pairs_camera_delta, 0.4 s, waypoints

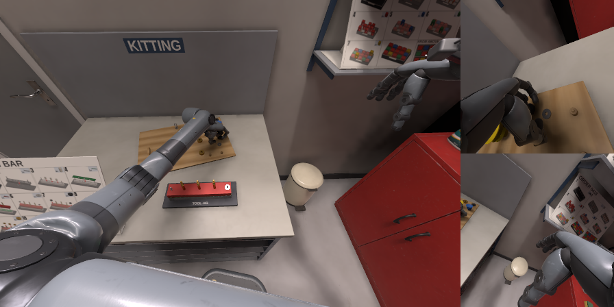R 372 -107 395, 0 64 77, 18 -75 63, 96, tips 17 -13 122, 29 106 123, 6 107 125, -18 107 121. L -63 -69 864, 0 65 76, -74 51 -43, 18, tips 17 -23 107, 26 -70 109, 6 -44 74, -13 -40 67. Base. Head 10 50. Camera 1500, 0 -64 -77

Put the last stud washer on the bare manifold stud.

R: position x=+1 y=+1 z=+0 | L: position x=+4 y=+18 z=+16 grip=-1 thumb thumb_x=+0 thumb_y=+0 thumb_z=+0 index index_x=+0 index_y=+0 index_z=+0 middle middle_x=+0 middle_y=+0 middle_z=-1 ring ring_x=+0 ring_y=+0 ring_z=-1 | base forward=+0 left=+0 turn_left=+0.0
